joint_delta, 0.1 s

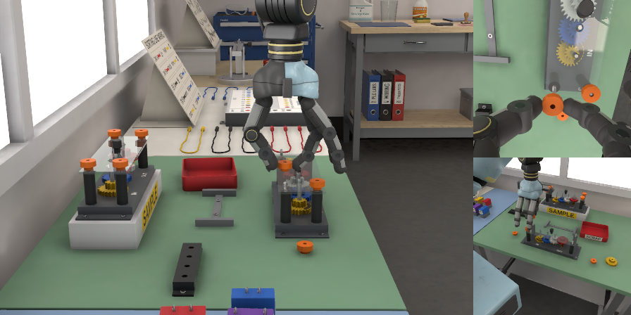R joints 24 49 59 123 -62 46 -121, 552 202 139, 0 1 -100, -96 -29 0, 22, tips 0 -23 175, 30 94 176, 0 22 178, -30 94 176. Torso joints 566. Base. Camera 284 1317 462, 29 -92 -27, -95 -30 -1

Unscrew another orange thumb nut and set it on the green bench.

R447487482471538499626485t500511496i500500500m500482493r500500501 B500500500
